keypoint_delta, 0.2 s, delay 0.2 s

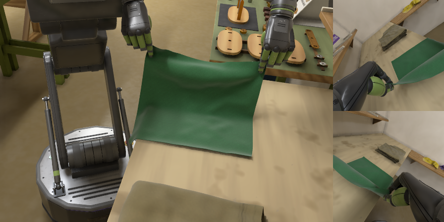R -20 432 805, 27 96 1, 4 0 -100, 0, tips 15 39 125, 17 51 125, 6 45 63, -10 43 56, -22 42 51. L 288 434 753, -5 100 1, 16 0 99, 0, tips 14 -38 125, 17 -49 125, 6 -45 63, -10 -43 56, -22 -42 51. Base. Camera 1383, 4 62 78, 100 -6 0

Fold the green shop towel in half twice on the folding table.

R501501491496500503496500503t501515495i502487495 L498499492502500502502501502t502483494i502513495 B500500500
